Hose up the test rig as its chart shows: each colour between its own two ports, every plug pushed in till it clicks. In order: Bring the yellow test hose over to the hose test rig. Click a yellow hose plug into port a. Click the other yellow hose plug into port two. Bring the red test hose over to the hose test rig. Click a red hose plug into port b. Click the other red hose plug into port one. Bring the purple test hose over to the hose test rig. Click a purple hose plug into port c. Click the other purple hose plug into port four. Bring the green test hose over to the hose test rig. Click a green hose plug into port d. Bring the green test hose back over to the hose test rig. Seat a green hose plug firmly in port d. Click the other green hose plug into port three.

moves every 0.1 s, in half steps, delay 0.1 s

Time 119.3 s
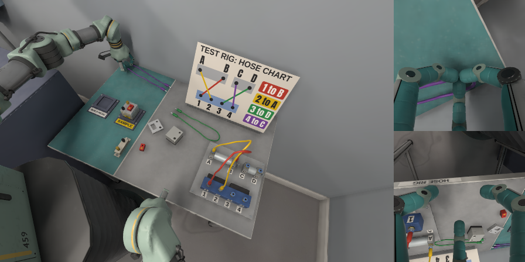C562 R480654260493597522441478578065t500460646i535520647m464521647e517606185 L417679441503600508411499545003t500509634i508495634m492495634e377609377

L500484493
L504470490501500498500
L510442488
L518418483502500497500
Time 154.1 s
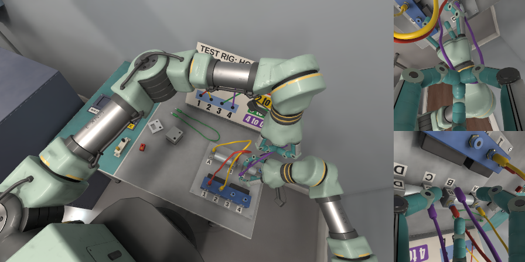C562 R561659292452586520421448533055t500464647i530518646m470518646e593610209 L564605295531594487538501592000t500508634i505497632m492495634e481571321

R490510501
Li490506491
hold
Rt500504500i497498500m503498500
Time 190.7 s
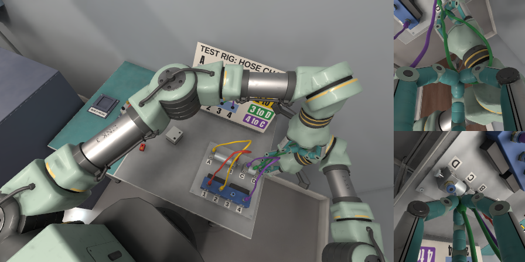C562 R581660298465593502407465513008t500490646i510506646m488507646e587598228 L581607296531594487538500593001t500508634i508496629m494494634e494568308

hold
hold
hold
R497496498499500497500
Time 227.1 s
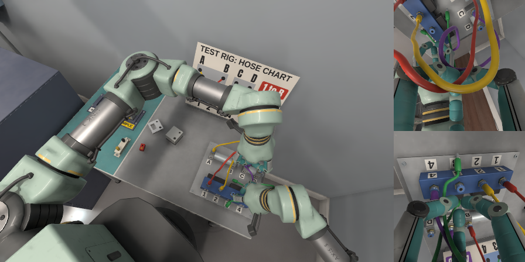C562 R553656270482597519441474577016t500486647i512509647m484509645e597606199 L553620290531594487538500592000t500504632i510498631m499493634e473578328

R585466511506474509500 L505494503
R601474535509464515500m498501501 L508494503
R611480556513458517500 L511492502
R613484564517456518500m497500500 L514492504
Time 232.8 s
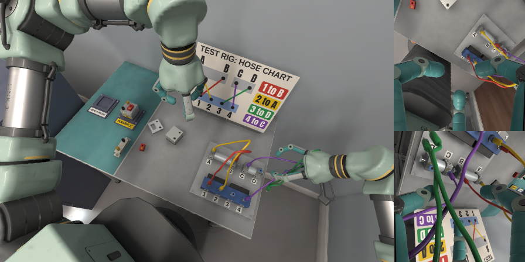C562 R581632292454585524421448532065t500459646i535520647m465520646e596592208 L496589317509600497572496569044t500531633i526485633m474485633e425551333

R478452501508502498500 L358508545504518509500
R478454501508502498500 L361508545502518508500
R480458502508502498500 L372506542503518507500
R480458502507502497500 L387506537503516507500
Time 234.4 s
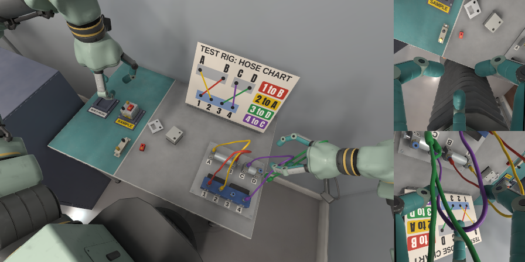C562 R573616293457584533420448528065t500459646i535520647m465520646e597587206 L452592332500600500585500553045t500531633i526485633m474485633e386559326

hold
hold
hold
hold
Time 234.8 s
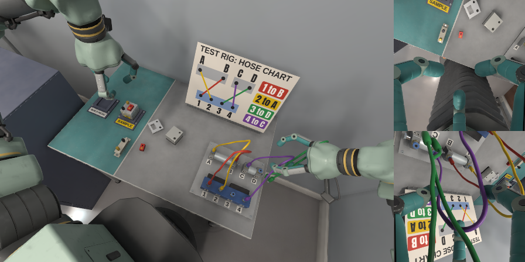C562 R573616293457584533420448528065t500459646i535520647m465520646e597587205 L452592332500600500585500553045t500531633i526485633m474485633e386559326

hold
hold
hold
hold
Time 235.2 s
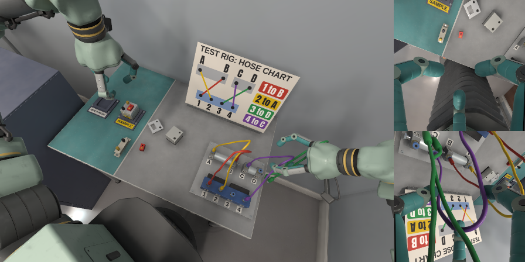C562 R573616293457584533420448528065t500459646i535520647m465520646e597587205 L452592332500600500585500553045t500531633i526485633m474485633e386559326

hold
hold
hold
R500494496t500496500i504502500m496502500
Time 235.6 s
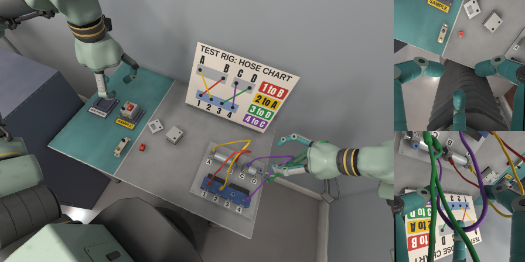C562 R573616293457584533420448528065t500459646i535520647m465520646e597587205 L452592332500600500585500553045t500531633i526485633m474485633e386559326

R500490496
R500480496502502501500
R500472496i502501500
R500464496
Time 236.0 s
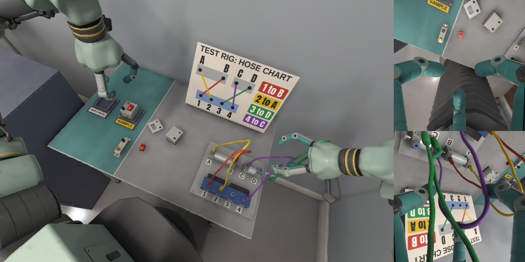C562 R574615293457584534420447528072t500456646i538522646m462522646e597586205 L452592332500600500585500553045t500531633i526485633m474485633e386559326

R499458494504500500500
R496448495
R497438493506500502500 L500498500
R496430495505498503500 L498500506
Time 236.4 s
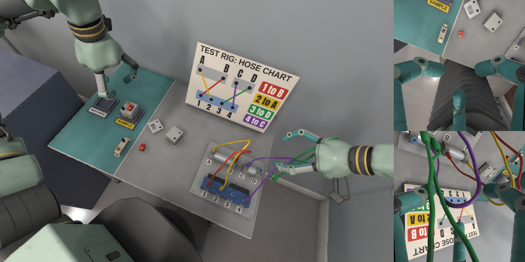C562 R574608293457583536420446528073t500456646i539522646m461522646e597583205 L452592332500600500585500553045t500531633i526485633m474485633e386559326

R496430495506496502500 L497504517
R494426498504494500500 L491512537
R491422499506492499500 L487520558
R491418499506488499500 L484526578502500501500
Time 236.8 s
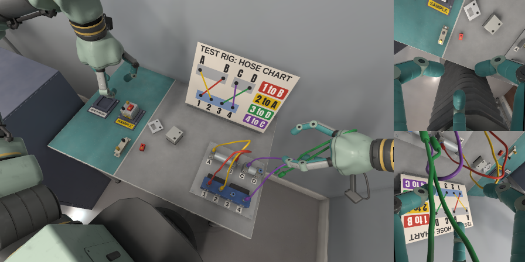C562 R573596292455581537420445524073t500456646i539522646m461522646e596577206 L452593335500600500585500553045t500531633i526485633m474485633e386559326

R489416498507484500500 L483528591
R487414499508482498500 L483530595
R482414498508480498500 L483532595
R472420499508478495500 L485530588502500501500
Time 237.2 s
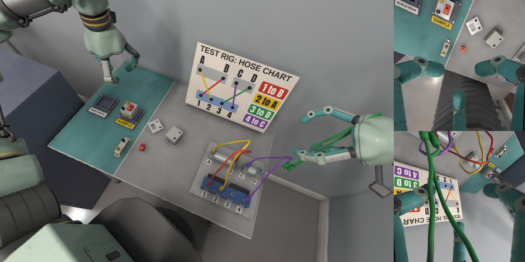C562 R571581293452580537418444515073t500456646i539522646m461522646e593567209 L449599351500600499585500553045t500531633i526485633m474485633e386562327

R464428501509478496500 L485524576
R451442502510476495500 L491516556
R439454504513472494500 L492510535
R426468505514470492500 L498504515
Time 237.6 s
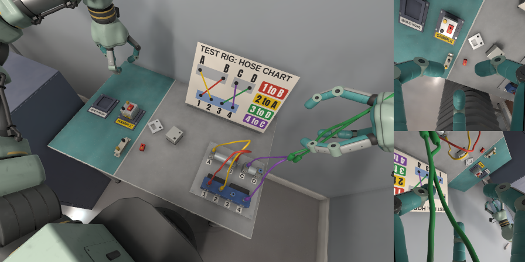C562 R565568294449579534416446500073t500456646i539522646m461522646e588558213 L446604366500600499585501553045t500531633i526485633m474485633e389563329

R412480508514468492500
R402490509515466491500
R395494509515464491500
R394498511518464490500
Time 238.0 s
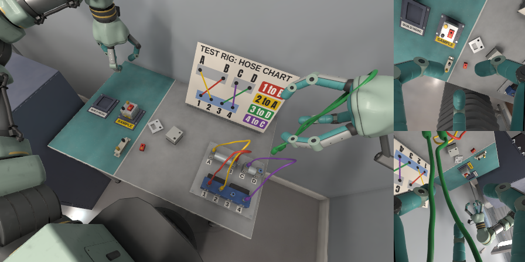C562 R550564295447579531415451479073t500456646i539522646m461522646e585556218 L446605368500600500585500553045t500531633i526485633m474485633e389564329

R394500514517464492500
R393502516519464493500
R394500514519464493500
R395500512519464493500
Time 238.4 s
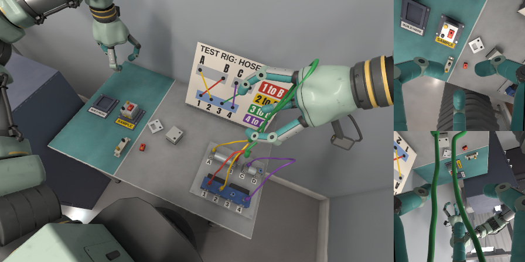C562 R531564298445579527420460455073t500456646i539522646m461522646e580556226 L446605368500600500585500553045t500531633i526485633m474485633e389563329

R397502511518464495500
R398508509516466493500
R400514505515468495500
R400524501515470495500
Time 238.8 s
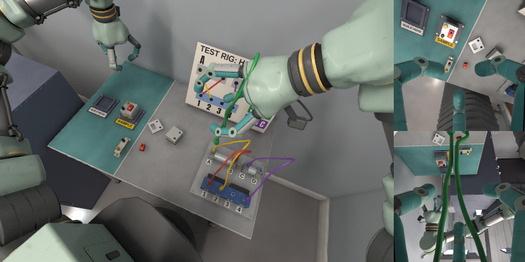C562 R512565301443579523431469435073t500456646i539522646m461522646e574556235 L446605368500600500585500553045t500531633i526485633m474485633e389563329

R402532495514472497500e466532550
R404538491514474497500
R405542490512474496500
R403544489512474496500
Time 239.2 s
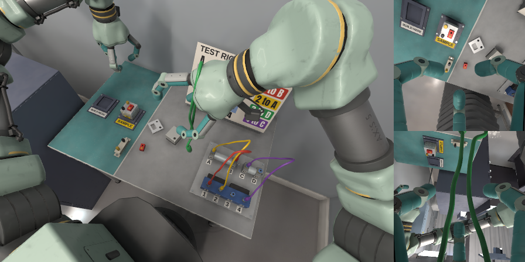C562 R494571301442579519443477421073t500456646i539522646m461522646e567560244 L446605368500600500585500553045t500531633i526485633m474485633e389564329

R403548489511474497500
R403548489511474497500
R405546490511474497500
R406546488511476497500
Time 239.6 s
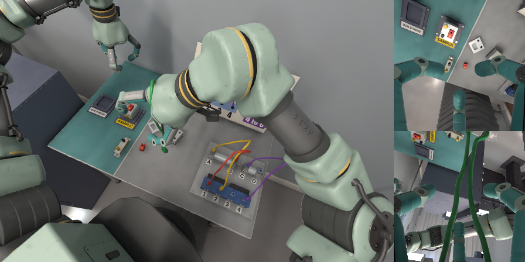C562 R476580300441579515457484411073t500456646i539522646m461522646e560565251 L446605368500600500585500553045t500531633i526485633m474485633e389563329

R410546486513476499500
R417552486510478499500
R425556488510480499500
R434560492507484500500
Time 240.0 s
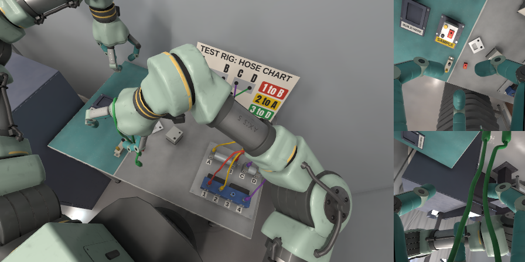C562 R460589298440579511471491405073t500456646i539522646m461522646e551570258 L446605368500600500585500553045t500531633i526485633m474485633e389563329

R445564494507486500500
R457570494507490500500
R468576494507492500500
R477580495506494499500
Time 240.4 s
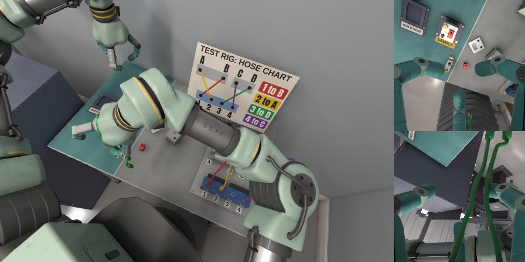C562 R449601297439579509480496402073t500456646i539522646m461522646e545577263 L446605368500600500585500553045t500531633i526485633m474485633e389563329

R482580495506494499500
R484580495506494499500
R484578495504494500500
R484570495504494500500e491558504
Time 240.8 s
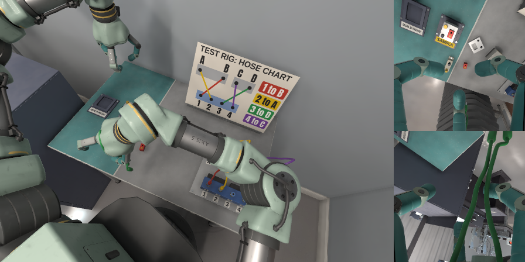C562 R445616297439579509484499401073t500456646i539522646m461522646e543586264 L446605368500600500585500553045t500531633i526485633m474485633e389563329

R484562495
R486548496503496499500
R489540495
R493526496503498499500
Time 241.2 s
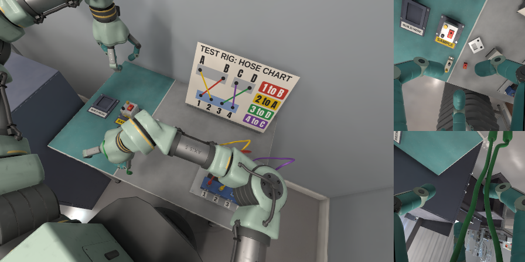C562 R442628297438578509487501401073t500456646i539522646m461522646e542595265 L446605368500600500585500552045t500531633i526485633m474485633e389563329

R498516496
hold
hold
hold
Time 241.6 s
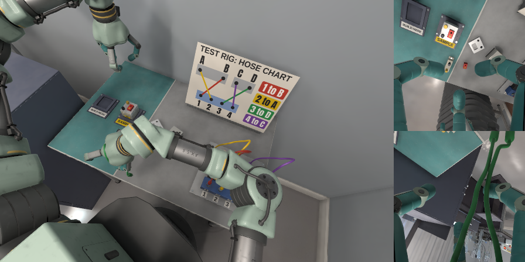C562 R441632297439578509488502401073t500456646i539522646m461522646e541598265 L446605368500600500585500553045t500531633i526485633m474485633e389563329

hold
hold
hold
hold
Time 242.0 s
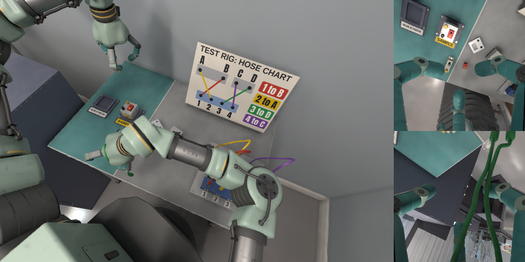C562 R441632297439578509488502401073t500456646i539522646m461522646e541598265 L446605368500600500585500553045t500531633i526485633m474485633e389563329

hold
hold
hold
hold
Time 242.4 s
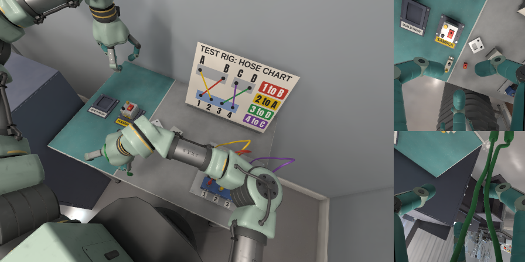C562 R441632297439578509488502401073t500456646i539522646m461522646e541598265 L446605368500600500585500553045t500531633i526485633m474485633e389563329

hold
hold
hold
hold
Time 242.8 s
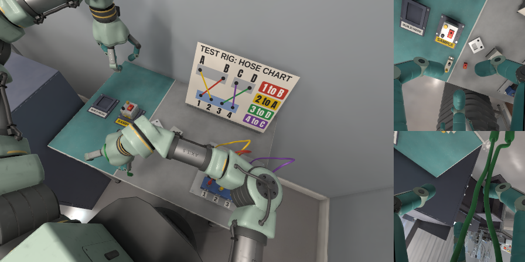C562 R441632297439578509488502401073t500456646i539522646m461522646e541598265 L446605368500600500585500553045t500531633i526485633m474485633e389563329

R502500497
R504506500
R508518503501500498500
R510528506
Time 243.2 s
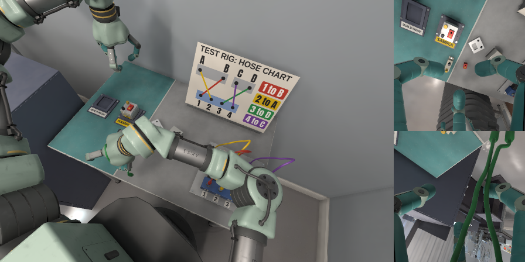C562 R442633297439578509488502401073t500456646i539522646m461522646e542598265 L446605368500600500585500553045t500531633i526485633m474485633e389563329

R512536507
R515540510
R519542512
R520542513501500498500
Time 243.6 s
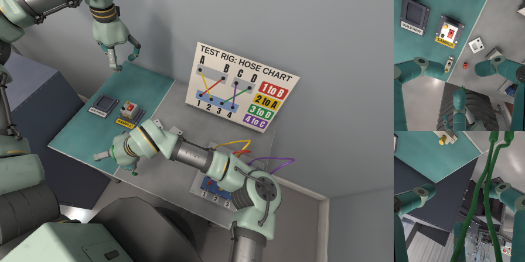C562 R444640299439579509488502401073t500456646i539522646m461522646e543602264 L446605368500600500585500553045t500531633i526485633m474485633e389563329

R526542512499500497500
R530538509
R532534509499500497500
R534532510500500496500
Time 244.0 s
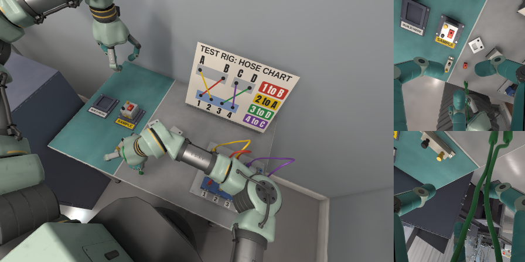C562 R449648302440579509488502401073t500456646i539522646m461522646e545606262 L446605368500600500585500553045t500531633i526485633m474485633e389563329

R536532511
R537534512500500496500t500504500i496498500m504498500
R540532511499500494500t500505500
R545530512500500493500i496498500m504498500
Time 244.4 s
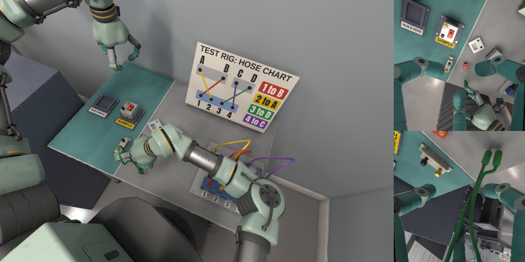C562 R455654304442581509488502401070t500457646i538522647m462521646e548609260 L446605368500600500585500553045t500531633i526485633m474485633e389563329

R547528511498500492500t500504500i496498500m504498500
R549528512499500490500i495497499m505498499
R549528512497500489500i498499500m503499500
R549526512499500487500t500504499i495497499m505498499
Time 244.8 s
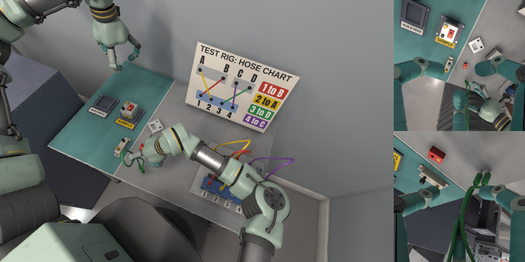C562 R464660307446584508488502401060t500462646i533519646m467519646e551609259 L446605368500600500585500553045t500531633i526485633m474485633e389563329

R547524511499500487500t500501500i500500501m500500501
R547524511500500488500
R548524514499500487500
R550524515500500486500t500503500i498499500m503498500
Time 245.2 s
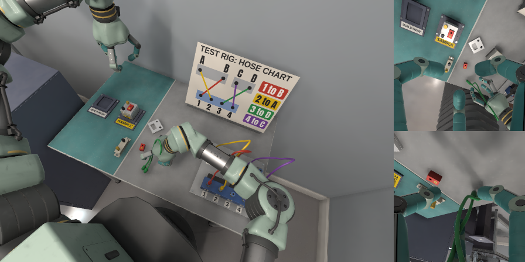C562 R473665310453588507488502401058t500463646i532518647m468519647e553608258 L446605368500600500585500553045t500531633i526485633m474485633e389563329

R550522515497500482500i495497499m505497499
R551520513497500482500i497499500m503498500
R548516514497500479500t500504499i494496498m506497498
R550516515497500479500t500500501i501500500m499500500
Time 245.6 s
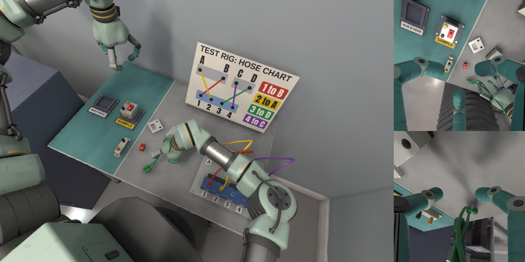C562 R482670313462592506489501401051t500466646i529517647m471517646e553606259 L446605368500600500585500553045t500531633i526485633m474485633e389563329

R548514514498500477500m499500500
R549516512498500477500t500498501
R549516512498500477500
R549516512498500477500
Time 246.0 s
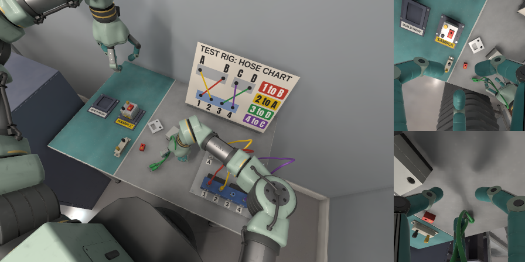C562 R491673316475597504489501401052t500466647i529516646m470517646e551602260 L446605368500600500585500553045t500531633i526485633m474485633e389563329

R546518510496500476500
R540518508497500475500
R532518506497502475500
R524516503498500477500
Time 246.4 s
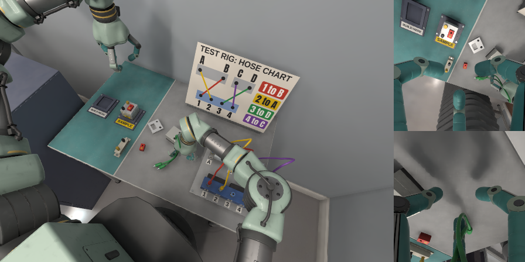C562 R500677318489599502489500401052t500466647i530517646m470517646e547599262 L446605368500600500585500553045t500531633i526485633m474485633e389563329

R519510500497500482500
R513506499499500487500
R508502498500500493500
hold
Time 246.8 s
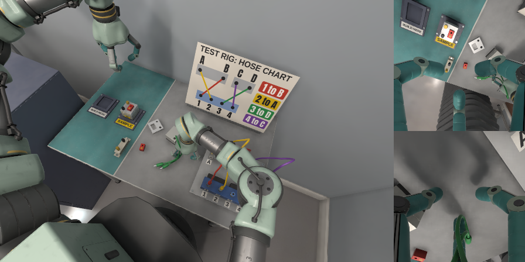C562 R503679319500600500489500401053t500466647i530517646m470517646e543598264 L446605368500600500585500553045t500531633i526485633m474485633e389563329

Rm501500500
hold
Rm502500500
Rt500504499i497499500m504498500
R498494496500506500500i497499499m504498499
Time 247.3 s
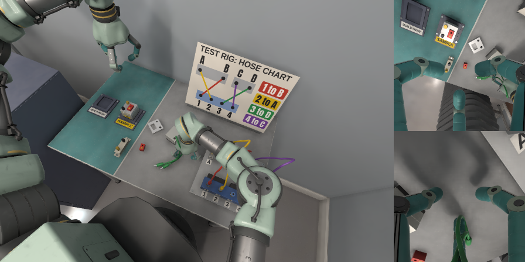C562 R503679319500600500489500401053t500466647i530517646m470517646e543598264 L446605368500600500585500553045t500531633i526485633m474485633e389563329

R496492495500512500500t500508498i491495498m509495498
R493488493500526500500t500501500i499499500m502499500
R491484492500538500500t500505499i494496498m507496498
R486480491500550500500t500498501i502501501m498501501
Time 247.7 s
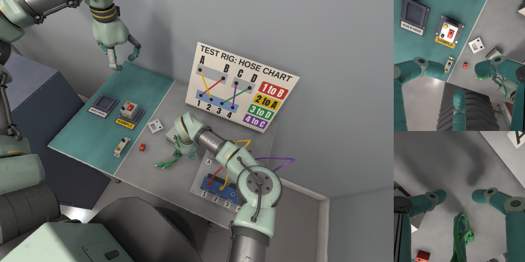C562 R503679319500600500482500402040t500472646i524514645m475514646e543597265 L446605368500600500585500553045t500531633i526485633m474485633e389563329

R485480490500558500500
R486484489500562500500i503502502
R489488488500562500500
R489492488500562500500
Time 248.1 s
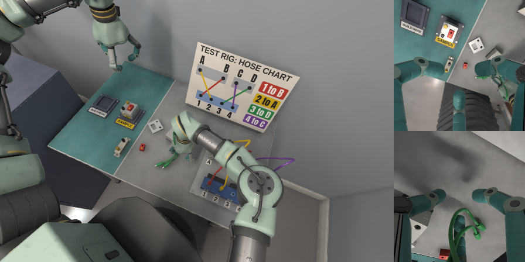C562 R500676318500600500450500413043t500470646i525514646m474515646e543596265 L446605368500600500585500553045t500531633i526485633m474485633e389563329

R489496488500562500500
R490498489500564500500
R492498490500564500500
R492496490501564498500
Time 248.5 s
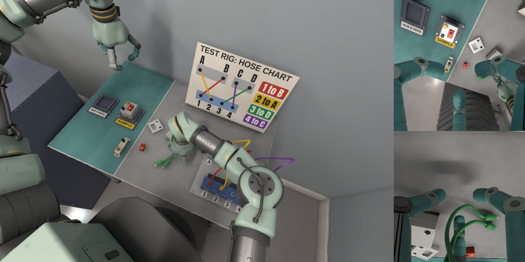C562 R498675316500600500421500439044t500470646i526515647m474515647e543598264 L446605368500600500585500553045t500531633i526485633m474485633e389563329

R492496490501562498500e498520499
R490496489500562500500e498520499
R490496489500562500500
R492496490500564500500
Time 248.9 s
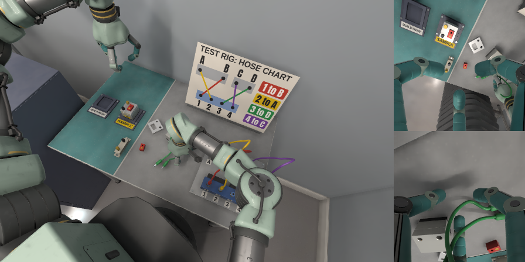C562 R497675315500600500403500475044t500470646i526515647m474515647e543601264 L446605368500600500585500553045t500531633i526485633m474485633e389564329

R490496489500564500500
R490500489500562500500
R492502490500562500500
R494508491500562500500
